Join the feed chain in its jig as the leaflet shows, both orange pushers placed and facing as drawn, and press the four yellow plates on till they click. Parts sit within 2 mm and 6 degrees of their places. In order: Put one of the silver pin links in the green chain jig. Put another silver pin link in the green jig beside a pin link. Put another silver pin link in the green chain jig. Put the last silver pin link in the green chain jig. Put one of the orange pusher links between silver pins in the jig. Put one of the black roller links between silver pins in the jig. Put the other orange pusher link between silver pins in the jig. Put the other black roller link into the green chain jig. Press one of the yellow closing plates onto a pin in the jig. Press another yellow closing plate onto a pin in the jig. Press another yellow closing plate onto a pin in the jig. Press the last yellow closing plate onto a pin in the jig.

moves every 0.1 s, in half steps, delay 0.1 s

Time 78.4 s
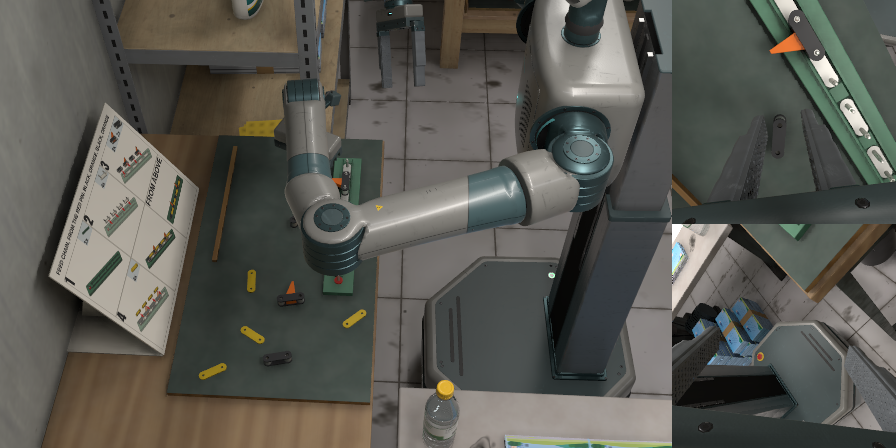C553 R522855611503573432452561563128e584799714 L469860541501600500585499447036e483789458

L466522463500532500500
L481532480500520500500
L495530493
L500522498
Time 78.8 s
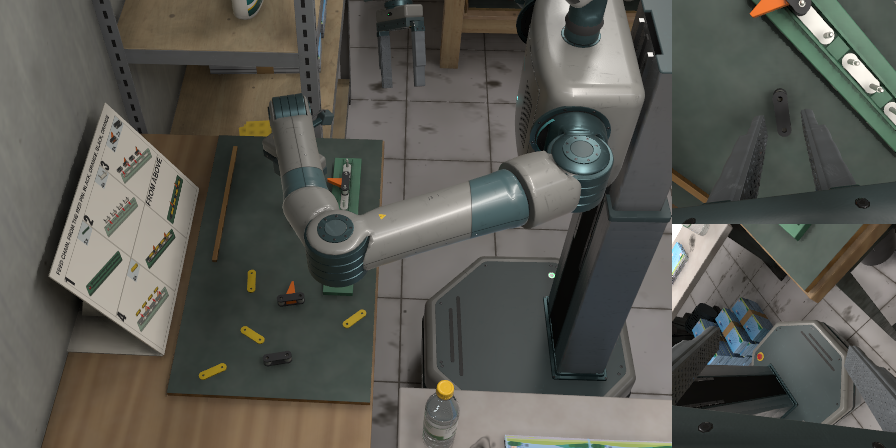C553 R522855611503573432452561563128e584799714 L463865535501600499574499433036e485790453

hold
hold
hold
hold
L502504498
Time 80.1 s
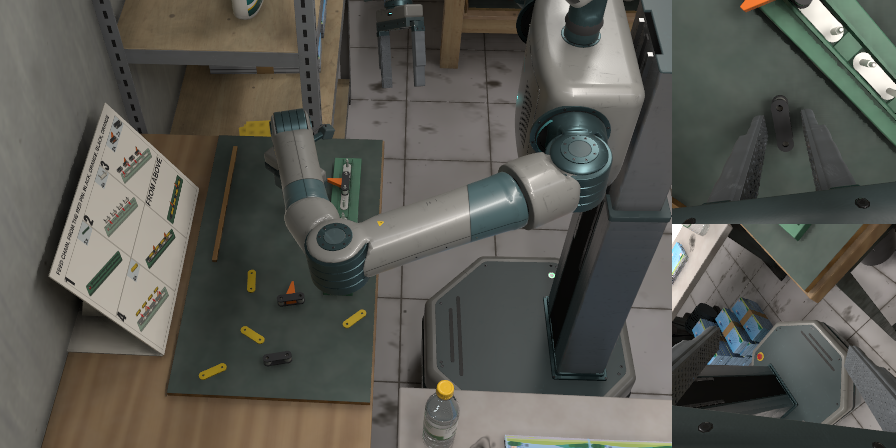C553 R522855611503573432452561563128e584799714 L463874535500600500573500432036e485797453

hold
hold
L503498496500500500492
hold
L502498498500500500492
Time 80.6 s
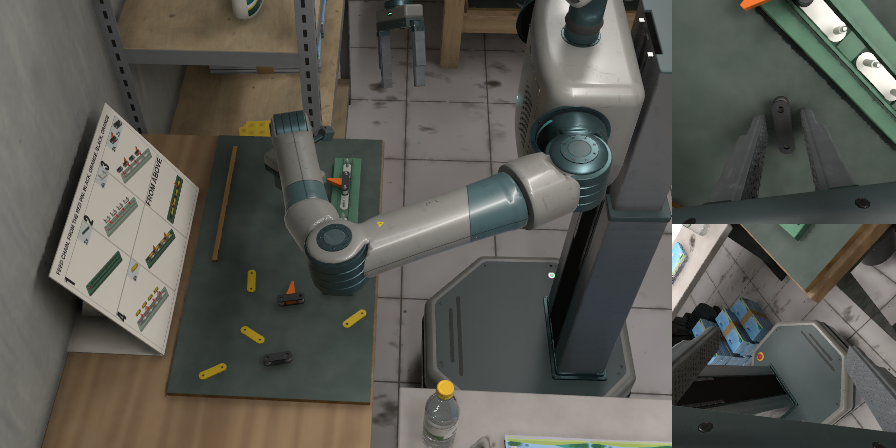C553 R522855611503573432452561563128e584799714 L463874535500600500573500432027e485797453

hold
L502498498500500500492
hold
L502498498500500500494
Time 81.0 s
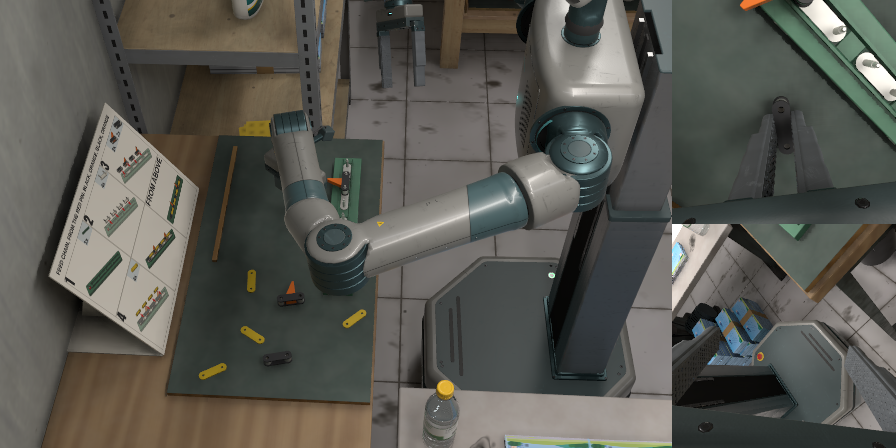C553 R522855611503573432452561563128e584799714 L463874535501600500573500432016e485797453

hold
L502498498500500502494
hold
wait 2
L500496498
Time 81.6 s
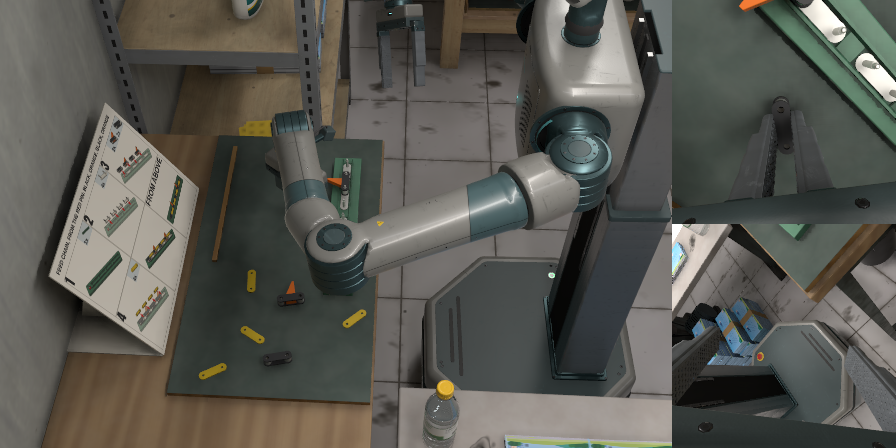C553 R522855611503573432452561563128e584799714 L463874535500600500573500432015e485797453

L500490498
L500476498500498500500
L502464498500494500500
L502450498500480500500
L504440501500468500500
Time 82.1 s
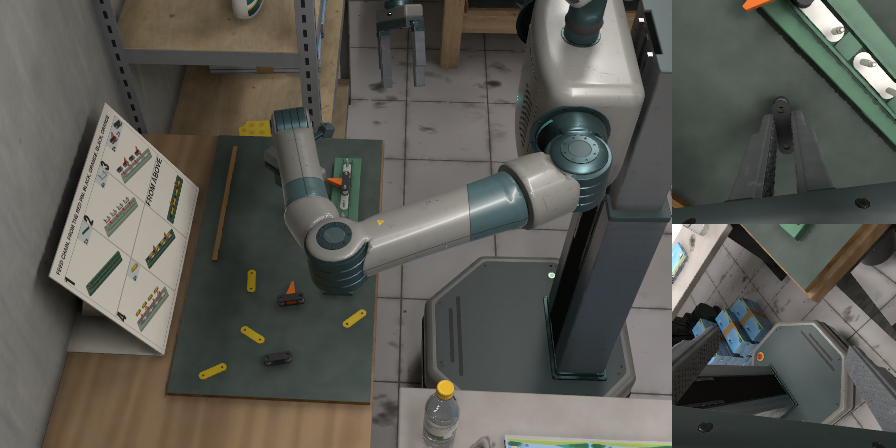C553 R522855611503573432452561563128e584799714 L463871535500600499574500433015e485795453

L515436499500458500500
Re496502499 L529440499500456498500e501464496
L547458497500456498500
L560476497500456500500
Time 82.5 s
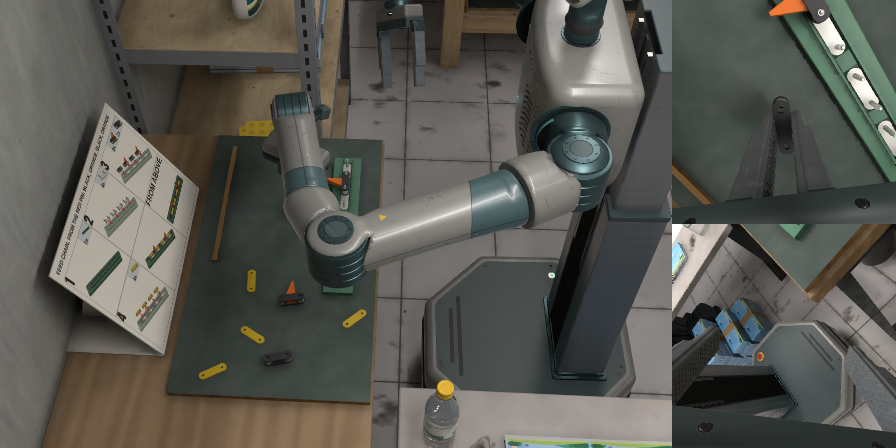C553 R522855611503573432452561563128e584799714 L464861535500600500587500450015e485790452

L567492499500456500500
L569498499500456500500
L569498501500458498500
L567500501500462498500
